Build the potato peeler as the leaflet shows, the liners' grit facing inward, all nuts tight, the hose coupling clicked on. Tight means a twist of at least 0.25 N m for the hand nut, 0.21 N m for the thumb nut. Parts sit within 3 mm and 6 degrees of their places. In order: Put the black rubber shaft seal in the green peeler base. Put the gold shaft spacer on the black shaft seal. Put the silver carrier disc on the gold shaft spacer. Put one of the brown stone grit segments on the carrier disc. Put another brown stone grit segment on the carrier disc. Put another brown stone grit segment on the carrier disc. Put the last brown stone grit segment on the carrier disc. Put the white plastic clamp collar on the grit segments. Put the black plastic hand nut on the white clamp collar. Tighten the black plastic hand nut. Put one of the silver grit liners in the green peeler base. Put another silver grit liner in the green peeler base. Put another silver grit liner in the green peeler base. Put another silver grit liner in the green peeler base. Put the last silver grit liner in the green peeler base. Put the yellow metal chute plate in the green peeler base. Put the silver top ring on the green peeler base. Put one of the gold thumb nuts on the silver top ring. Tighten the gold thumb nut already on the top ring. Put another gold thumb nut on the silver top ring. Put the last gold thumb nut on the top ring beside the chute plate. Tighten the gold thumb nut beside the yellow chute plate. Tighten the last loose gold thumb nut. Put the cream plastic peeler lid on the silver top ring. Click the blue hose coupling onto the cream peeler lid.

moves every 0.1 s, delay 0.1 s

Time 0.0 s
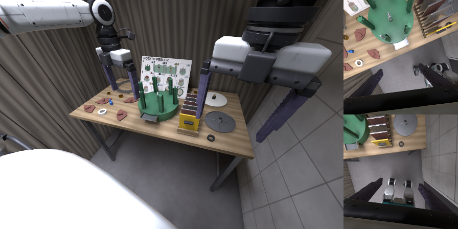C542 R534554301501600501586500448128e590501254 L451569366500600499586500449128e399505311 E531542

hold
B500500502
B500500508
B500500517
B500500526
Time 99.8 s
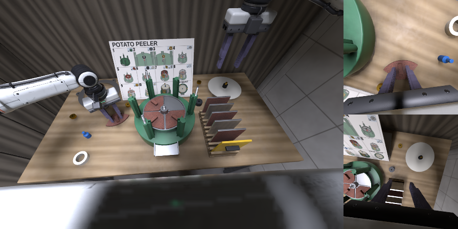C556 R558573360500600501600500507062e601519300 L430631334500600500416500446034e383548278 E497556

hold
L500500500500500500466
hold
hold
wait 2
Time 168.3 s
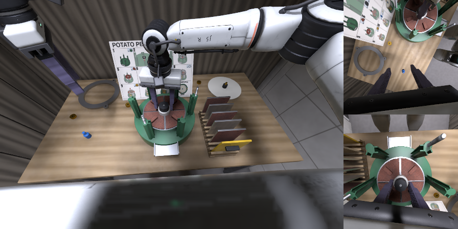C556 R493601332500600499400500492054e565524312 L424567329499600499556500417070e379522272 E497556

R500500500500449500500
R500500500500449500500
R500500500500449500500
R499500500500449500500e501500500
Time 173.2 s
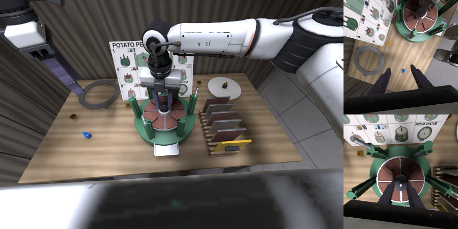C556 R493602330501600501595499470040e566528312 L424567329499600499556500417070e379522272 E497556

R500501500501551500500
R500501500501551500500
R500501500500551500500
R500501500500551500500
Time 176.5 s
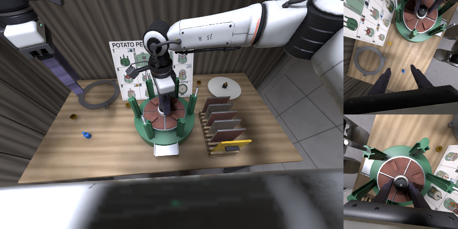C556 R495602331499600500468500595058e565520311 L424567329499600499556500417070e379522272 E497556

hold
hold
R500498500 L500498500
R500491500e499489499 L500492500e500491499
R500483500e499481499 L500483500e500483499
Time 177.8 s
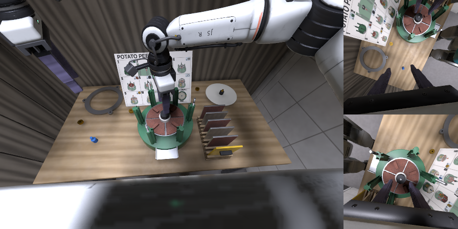C556 R494601331499600500468499595058e564519311 L424567329499600499556500417070e379521272 E497556

L500500500
hold
hold
R500494500500499500500
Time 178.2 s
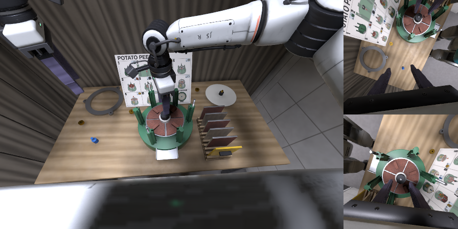C556 R494601331499600500468499595058e564519311 L424567329499600499556500417070e379521272 E497556

R501487500500497500500
R501479500500495500500
R500472500500493500500
R500468500500492500500
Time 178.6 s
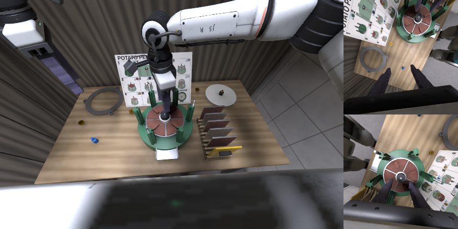C556 R494595331498600500462499593058e565515310 L424567329499600499556500417070e379521272 E497556

R501469500500492499462
R502474501500491499500
R503480500500489500500
R507489501500489500500
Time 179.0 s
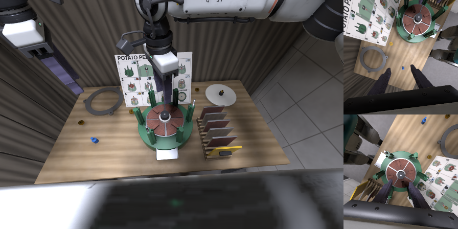C556 R495582331499600500450499587058e566510308 L424567329499600499556500417070e379521272 E497556

R509496502500489500500
R510499502500487500500
R511501501500485500500
R513502502500483500500
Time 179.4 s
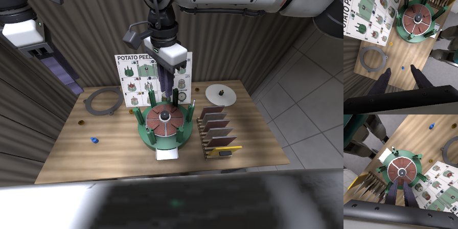C556 R499580332499600500434499575020e570511308 L424567329499600499556500417070e379521272 E497556

R515503502500482500500
R515502503500482500500
R515502503500482500500
R515502503500482499500
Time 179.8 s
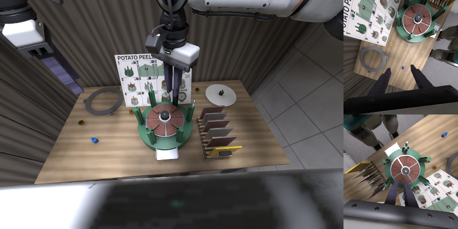C556 R505581333499600500416499555020e576513308 L424567329499600499556500417070e379521272 E497556

R514501503500481499500
R514501503500481500500
R515501503500482500500
R515502502499482500500
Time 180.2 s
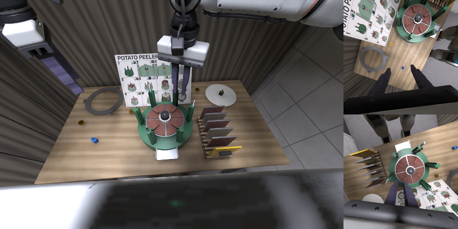C556 R511582335499600500404499529020e582515307 L424567329499600499556500417070e379521272 E497556

R514502501499481500500
R514502502500481500500
R514502503500482500500
R515502504500482500500
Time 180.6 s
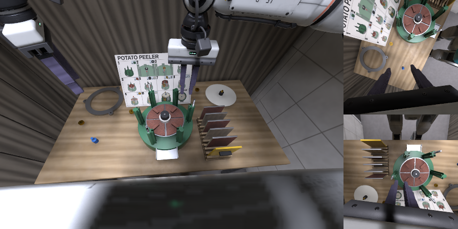C556 R517583336499600499400499500020e587517306 L424567329499600499556500417070e379521272 E497556

R515502504500481500500
R515502503500481499500
R515502501500482499500
R514502501500482500500
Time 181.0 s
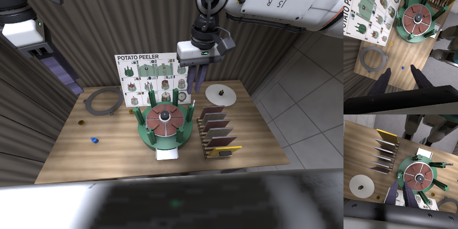C556 R524583337500600499404500472020e592519304 L424567329499600499556500417070e379521272 E497556

R514502502500481500500
R514502503500481500500
R515502503500482500500
R515502502500482500500e511500495
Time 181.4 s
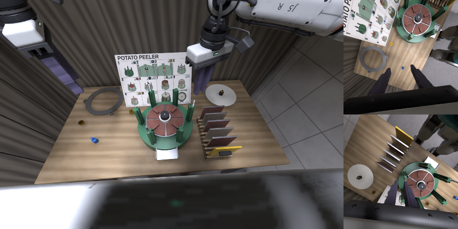C556 R530584338500600499418500443020e598521303 L424567329499600499556500417070e379521272 E497556

R514502502500481500500
R514503502500481500500
R514503503500482500500
R514501503500482500500
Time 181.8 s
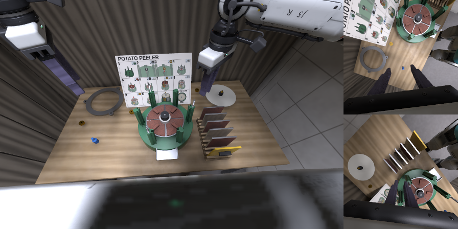C556 R536586339500600499434499424020e602523300 L424568329499600499556500417070e378522272 E497556

R514501503500481500500
R515501503500481500500
R515501502500482499500
R514502502500482499500
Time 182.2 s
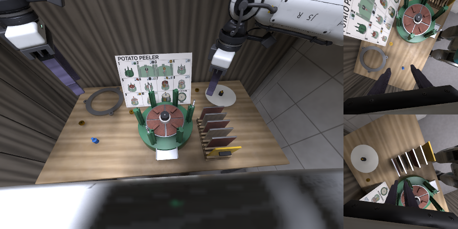C556 R542587340501600499459500409020e606524298 L424568329499600499556500417070e378522272 E497556

R514502502500481500500
R514502503500482500500
R514502503500484500500
R513504502500485500500
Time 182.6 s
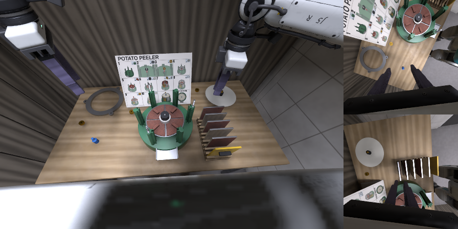C556 R548588341501600500485500401020e610526295 L424568329499600499556500417070e378522272 E497556

R511508501500486500500
R508519501500489500500
R507529501500492499500
R503533501
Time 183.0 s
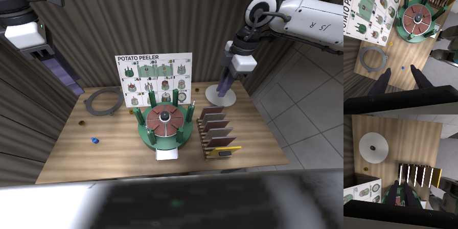C556 R552594341501600500504500400020e612529294 L424568329499600499556500417070e378522272 E497556

R500532500500498500500
R500528500e500507500
R501522500e500505500
R500514500
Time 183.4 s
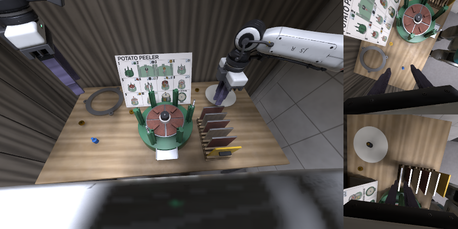C556 R553606341502600499507499400020e612532294 L424566329499600499556500417070e379521272 E497556

R499510500
R500506500
hold
hold
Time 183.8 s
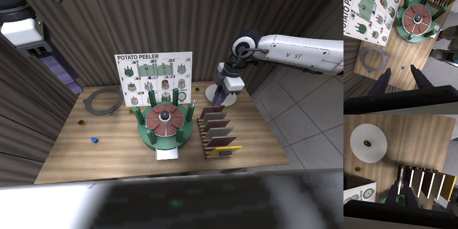C556 R553610341501600500507499400020e612533294 L424566329499600499556500417070e379521272 E497556

hold
R500505500
R500511500
R501517501
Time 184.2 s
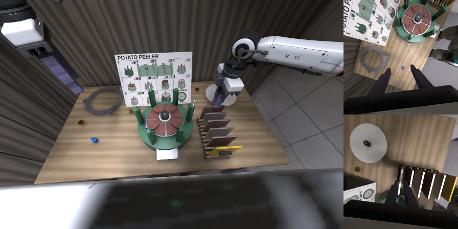C556 R553612341501600500507500400020e612534294 L424566329499600499556500417070e379521272 E497556

R502521502
R502523502
R501523501
R501521501
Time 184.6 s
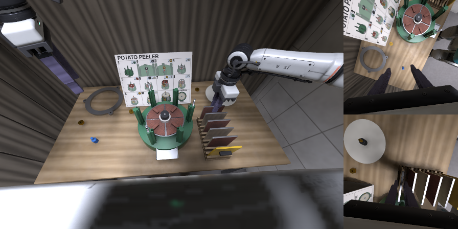C556 R554622342501600499507499400020e611539295 L424566329499600499556500417070e379521272 E497556

R501519501
R500514501
R500509501
R500505500
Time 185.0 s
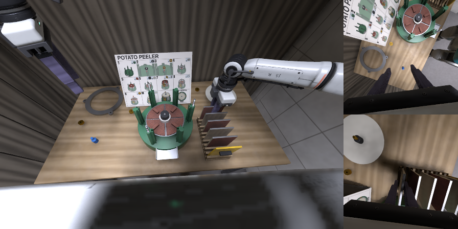C556 R554628342501600500507499400020e611541295 L424566329499600499556500417070e379521272 E497556

R500502500
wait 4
R500499500
hold
hold
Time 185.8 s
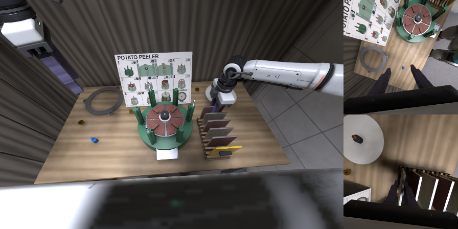C556 R554628342501600500507500400020e611542295 L424566329499600499556500417070e379521272 E497556

hold
R500500500500500500480
hold
hold
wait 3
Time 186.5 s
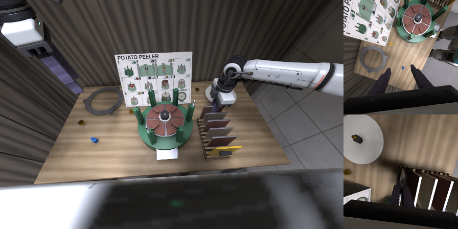C556 R554628342501600499507499400007e611542295 L424566329499600499556500417070e379521272 E497556

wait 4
R499495501
R499488501
R500478501
R501471500
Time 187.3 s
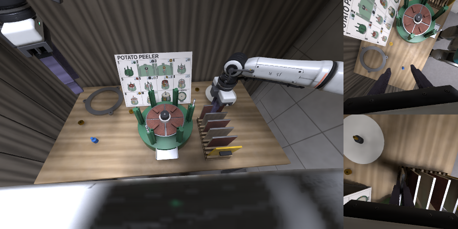C556 R554624342501600499507499400007e611540295 L424566329499600499556500417070e379521272 E497556

R501461500
R500452500e503477497
R499449499
R500450500
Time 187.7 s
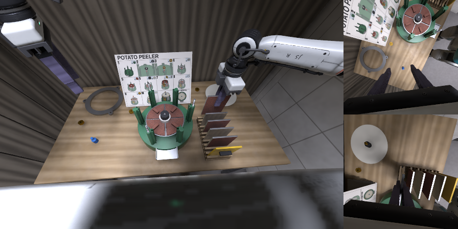C556 R554604342501600500507500400007e613531294 L424566329499600499556500417070e379521272 E497556

R500454500
R499457500
R496460500
R491464500
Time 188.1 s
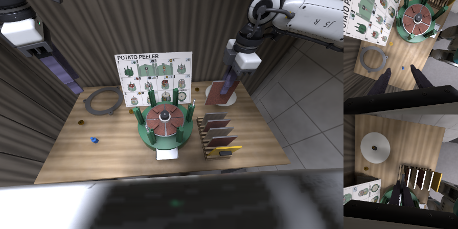C556 R553585342501600500507499400007e612524294 L424566329499600499556500417070e379521272 E497556

R482470499
R474477499
R467486499500499500500
R462494499
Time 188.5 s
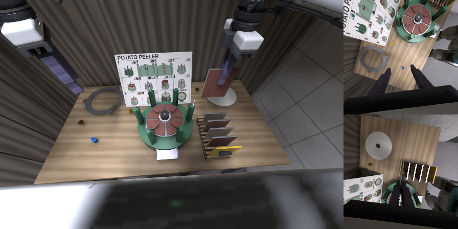C556 R543575342501600499508499400007e604519298 L424566329499600499556500417070e379521272 E497556

R457498499500499500500e470492516
R453498499
R451498499501497501500
R452500499500493501500
